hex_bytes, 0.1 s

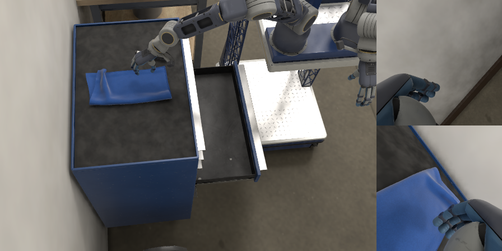R -127 1287 916, 0 100 0, -99 0 -15, 43, tips 13 12 104, 18 67 105, 3 67 105, -11 67 102. L 579 1082 710, 0 100 0, -12 0 99, 81, tips 13 10 103, 18 -89 104, 3 -89 105, -11 -90 102. Camera 1745, 3 88 47, 100 -3 0

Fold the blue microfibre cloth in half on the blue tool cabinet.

83676881B80080080078C8008008008008008008008008008008008007FF800800800800800000800800800800800800800800800800800800
